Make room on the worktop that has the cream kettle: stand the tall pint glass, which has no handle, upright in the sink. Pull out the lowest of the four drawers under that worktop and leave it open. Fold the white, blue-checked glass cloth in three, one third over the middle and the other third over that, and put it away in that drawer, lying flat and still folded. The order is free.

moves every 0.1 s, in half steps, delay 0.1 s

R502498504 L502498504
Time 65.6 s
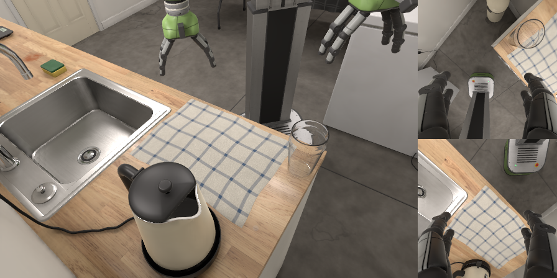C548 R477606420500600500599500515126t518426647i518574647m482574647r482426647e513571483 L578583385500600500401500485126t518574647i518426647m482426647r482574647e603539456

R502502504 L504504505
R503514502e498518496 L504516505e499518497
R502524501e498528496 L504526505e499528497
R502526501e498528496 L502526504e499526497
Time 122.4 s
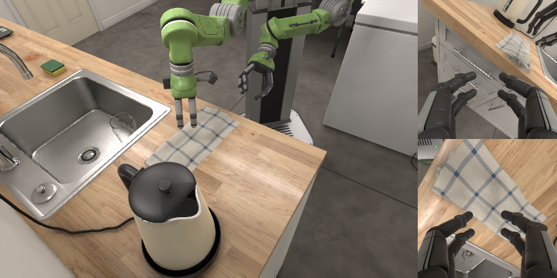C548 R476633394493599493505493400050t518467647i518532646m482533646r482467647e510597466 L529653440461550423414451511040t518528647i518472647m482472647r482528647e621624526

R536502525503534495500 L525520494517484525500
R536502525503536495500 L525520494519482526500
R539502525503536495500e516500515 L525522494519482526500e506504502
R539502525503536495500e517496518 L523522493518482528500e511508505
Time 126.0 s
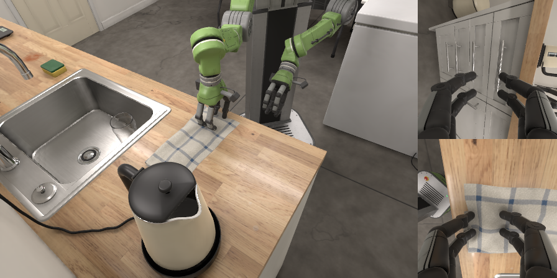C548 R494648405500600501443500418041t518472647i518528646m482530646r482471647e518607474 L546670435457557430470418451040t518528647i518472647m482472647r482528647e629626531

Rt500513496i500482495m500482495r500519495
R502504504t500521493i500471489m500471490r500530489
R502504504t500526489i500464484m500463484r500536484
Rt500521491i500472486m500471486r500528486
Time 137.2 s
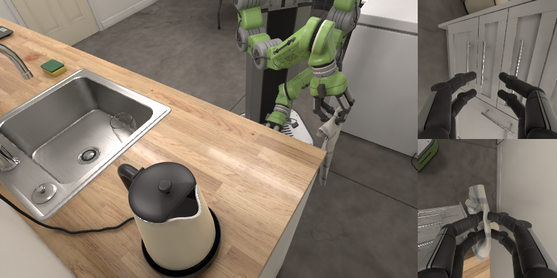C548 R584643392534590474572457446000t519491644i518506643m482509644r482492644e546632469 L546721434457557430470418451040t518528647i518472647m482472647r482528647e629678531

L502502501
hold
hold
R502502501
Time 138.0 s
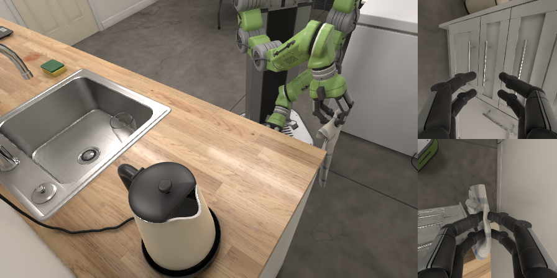C548 R584647393534590474572457446000t519491644i518506643m482509644r482492644e546636469 L546725435457557430470418451040t518528647i518472647m482472647r482528647e629682531

R499548502e498546499 L500548500e498542499
R501550503e500548500 L500550500e498542499
R501548503e500548500 L501548503e500542500
R501540503e499542497 L501540503e500542500
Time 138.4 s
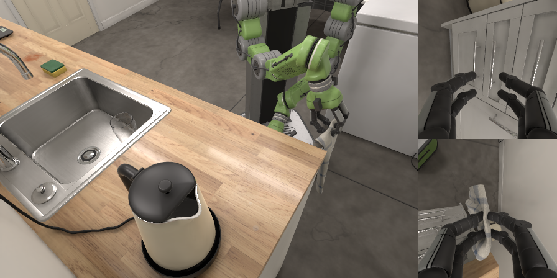C548 R584658393534590474572457446000t519491644i518506643m482509644r482492644e546646469 L546736434457557430470418451040t518528647i518472647m482472647r482528647e629690531

R501538503e499540497 L501540503e500542500
R502540501e499540497 L500540500e498542499
R502540501e499540497 L500540500e498542499
R499540502e499540497 L500540500e500542500
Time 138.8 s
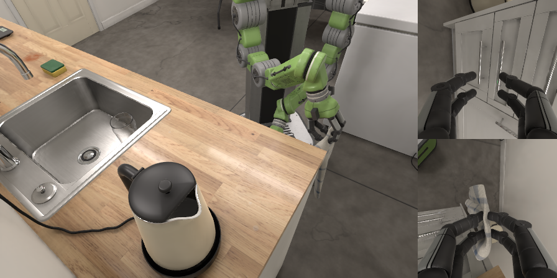C548 R584667392534590474572457446000t519491644i518506643m482509644r482492644e546655469 L546744434457557430470418451040t518528647i518472647m482472647r482528647e629699530

R499538502e499540497 L501540503e500542500
R501540503e499542497 L501540503e500542500
R501542503e501542498 L499542502e500542500
R501540503e499540497 L500540500e498542499
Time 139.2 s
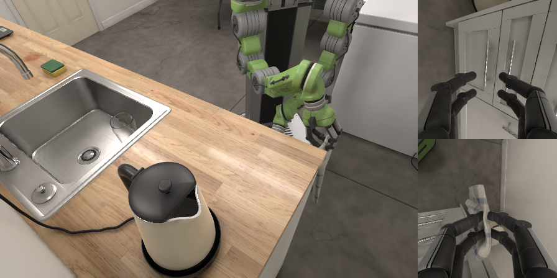C548 R584675393534590474572457446000t519491644i518506643m482509644r482492644e546664469 L546753435457557430470418451040t518528647i518472647m482472647r482528647e629708531

R501538503e499540497 L500538500e500542500
R501540503e499542497 L500540500e500542500
R501544503e499544497 L501544503e500542500
R500538500e499538497 L499540502e500542500
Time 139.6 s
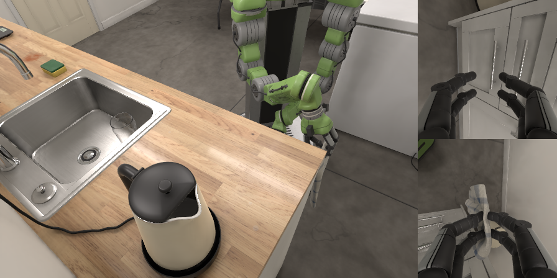C548 R584684393534590474572457446000t519491644i518506643m482509644r482492644e546673469 L546762435457557430470418451040t518528647i518472647m482472647r482528647e629717531

R500538500e499538497 L500540500e500542500
R501540503e499542497 L500540500e500542500
R501538503e499540497 L502538501e500542500
R501528503e500532496 L501528503e502542501
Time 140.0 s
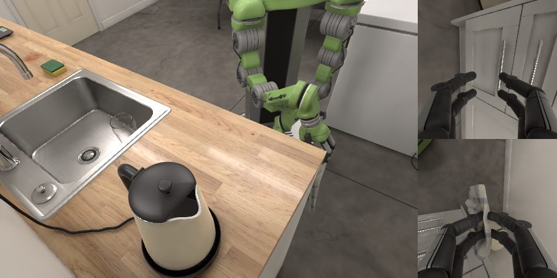C548 R584693393534590474572457446000t519491644i518506643m482509644r482492644e546681469 L546771435457557430470418451040t518528647i518472647m482472647r482528647e629726531

R499516502 L499516502e500528500
hold
L500500500
hold
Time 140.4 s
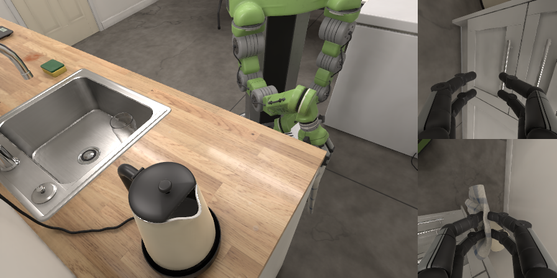C548 R584695393534590474572457446000t519491644i518506643m482509644r482492644e546684469 L546772435457557430470418451040t518528647i518472647m482472647r482528647e629729531

R502500501
hold
hold
hold
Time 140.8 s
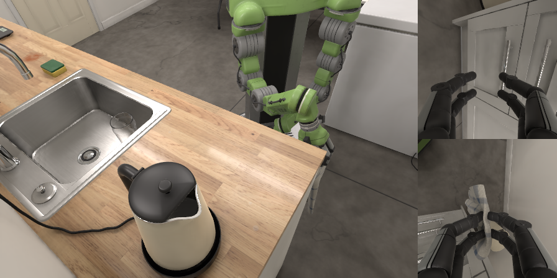C548 R584695392534590474572457446000t519491644i518506643m482509644r482492644e546684468 L546773434457557430470418451040t518528647i518472647m482472647r482528647e629729531

hold
hold
hold
hold
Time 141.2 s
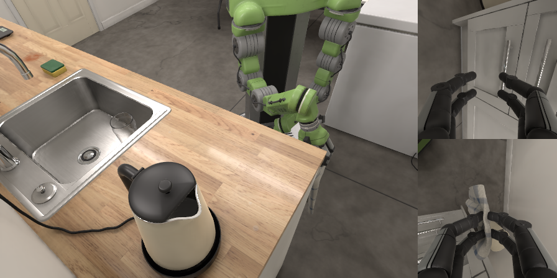C548 R584695392534590474572457446000t519491644i518506643m482509644r482492644e546684468 L546773434457557430470418451040t518528647i518472647m482472647r482528647e629729531

hold
hold
hold
L483498478500502500500
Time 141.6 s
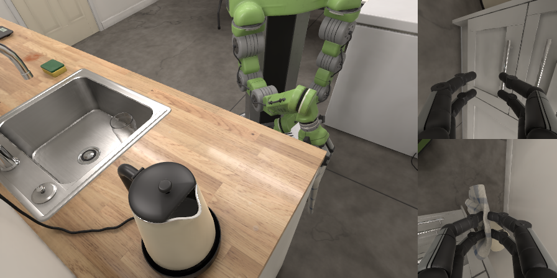C548 R584695392534590474572457446000t519491644i518506643m482509644r482492644e546684468 L546773434457557430470418451040t518528647i518472647m482472647r482528647e629729531

L466496450500506500500
L451494428500508500500
L445496422500510500500
L447498426500510500500
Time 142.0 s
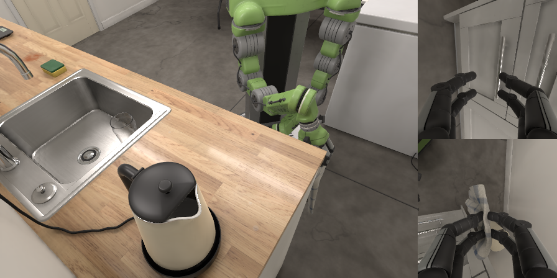C548 R584695392534590474572457446000t519491644i518506643m482509644r482492644e546684468 L536772421453557432468418453040t518528647i518472647m482472647r482528647e618728519

L455504436500508500500
L464512449
L469518459
L474524467
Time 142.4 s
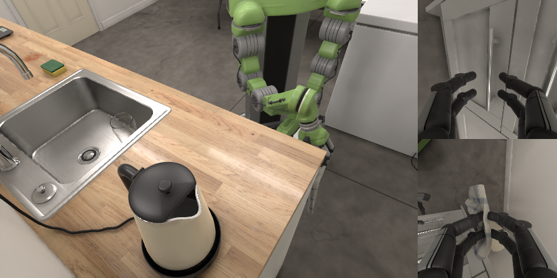C548 R584695392534590474572457446000t519491644i518506643m482509644r482492644e546684469 L528775409451557434466418454040t518528647i518472647m482472647r482528647e609723507

L475526468
L478526472
L482522477
L490512486
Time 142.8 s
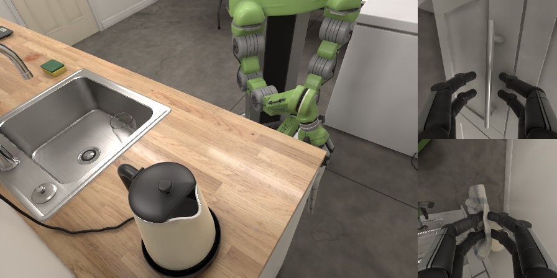C548 R584695392534590474572457446000t519491644i518506643m482509644r482492644e546684469 L523780403451557434466418454040t518528647i518472647m482472647r482528647e602718499

hold
hold
Lt500501500
hold
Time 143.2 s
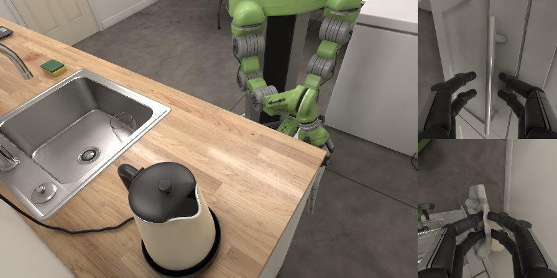C548 R584695392534590474572457446000t519491644i518506643m482509644r482492644e546684469 L523781402451557434466418454039t518527647i518472647m482472647r482528647e601718498

hold
L497498501
Lt500501500
L498498499
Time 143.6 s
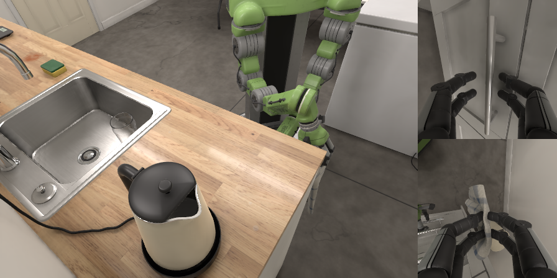C548 R584695392534590474572457446000t519491644i518506643m482509644r482492644e546684469 L523781402451557434466418454039t518527646i518472647m482472647r482528647e601718498

hold
Lt500502501
Lt500503501
Lt500497501i500505500m500506500r500495500
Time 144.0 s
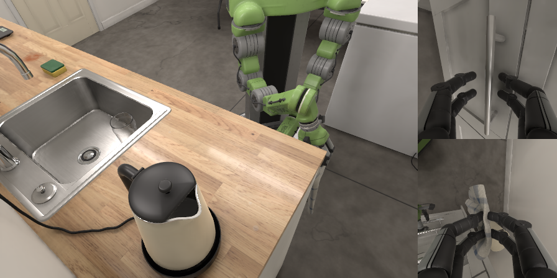C548 R584695392534590474572457446000t519491644i518506643m482509644r482492644e546684469 L522781402451557434466418454038t518527646i518472647m482472647r482528646e601717498

Lt500496501
Lt500496500i500505500
Lt500494500i500506500m500506500r500495500
Lt500494500i500505500m500506500r500496500
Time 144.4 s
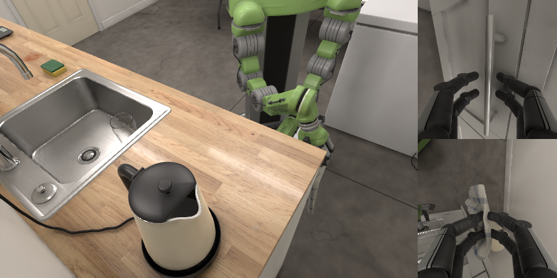C548 R584695392534590474572457446000t519491644i518506643m482509644r482492644e546684469 L522781402451557434466418454028t518522647i518478647m482478647r482523646e600717498

Li500506500m500506500r500496500
Lt500495500i500506500m500506500r500495500
Lt500494500i500506500m500506500
Lt500494500i500506500m500506500r500496501
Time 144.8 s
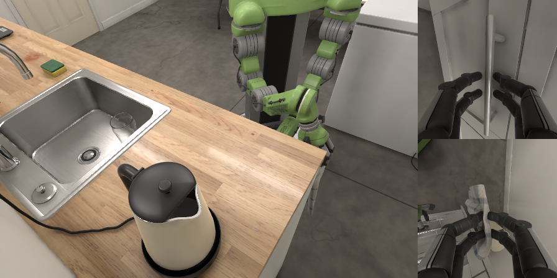C548 R584695392534590474572457446000t519491644i518506643m482509644r482492644e546684469 L522781402451557434466418454014t518515647i518485647m482485647r482517646e600717498

Lt500494500i500506500m500506500r500495500
Lt500494500i500506500m500506500r500495500
Lt500494500i500506500m500506500r500494500
Lt500495500i500506500m500506500r500495500
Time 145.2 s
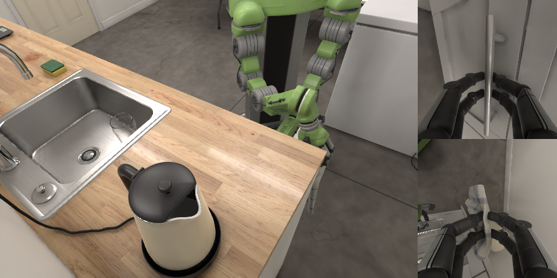C548 R584695392534590474572457446000t519491644i518506643m482509644r482492644e546684469 L522781402451557434466418454000t518507647i518491647m482492647r482512647e600717498

Lr500495500
Li500504499r500494499
Lt500497499m500503499r500498499
Lt500495498i500507497m500506497r500495498
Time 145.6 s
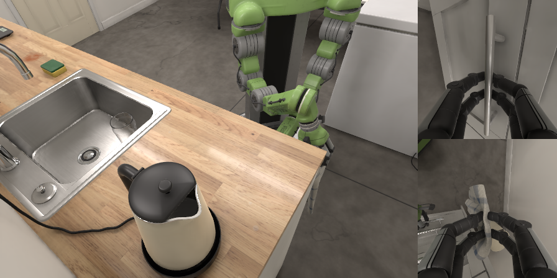C548 R584695392534590474572457446000t519491644i518506643m482509644r482492644e546684469 L522781402451557434466418454000t518506648i518493648m482494648r482508647e600717498

Lr500496498
Li500507497
Li500507497
Lr500495498
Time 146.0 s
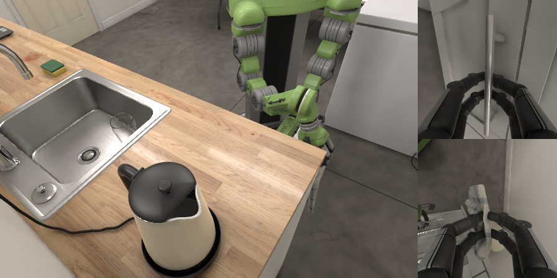C548 R584695392534590474572457446000t519491644i518506643m482509644r482492644e546684469 L522781402451557434466418454000t518505647i518493647m482496647r482508647e600717498

hold
Lt500496498
Lr500496498
L502498504i500506497
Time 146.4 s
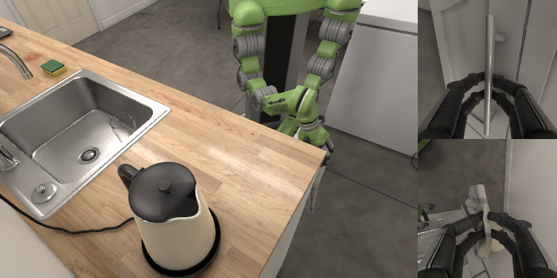C548 R584695392534590474572457446000t519491644i518506643m482509644r482492644e546684469 L522781402451557434466418454000t518505647i518493647m482496647r482508647e600717498

L515498521t500496498i500507497r500495498
L533498545m500506498
L551502565t500492496i500509496m500508496r500492497
L560506581t500478489i500521488m500521487r500477487
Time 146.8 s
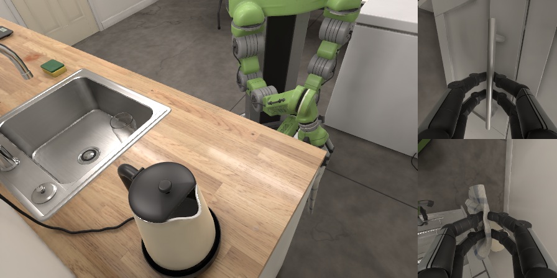C548 R584695392535590474572457446000t519491644i518506643m482509644r482492644e546684469 L527780408451557434466418454000t518510649i518497646m482497646r482510647e607723505

L564504586t500469482i500532478m500532477r500465477
R501498503 L562504582t500469481i500533476m500533476r500466477
L560500578i500534476r500466477
R500500500 L560502578
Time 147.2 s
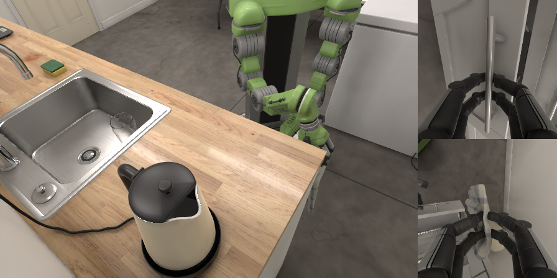C548 R584695393534590474572457446000t519491644i518506643m482509644r482492644e546684469 L539780425451557434466418454000t518507647i518498645m482499645r482506646e621729522

L561502579i500533476
L561502579
R501498503 L560502581m500533476
L560502581
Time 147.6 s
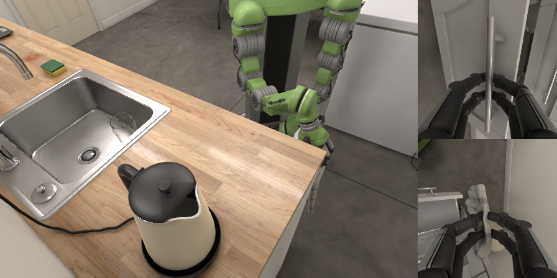C548 R584695392534590474572457446000t519491644i518506643m482509644r482492644e546684469 L551780441451557434466418454000t518507648i518498645m482498645r482507646e635729536

L561502579
L561502579
L561502579
L558502577
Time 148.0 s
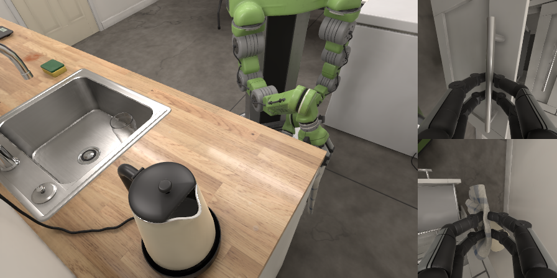C548 R584695392534590474572457446000t519491644i518506643m482509644r482492644e546684469 L563780457451557434466418454000t518507648i518498645m482498645r482508646e649726549

L547502561
L531502541
L515500521
hold
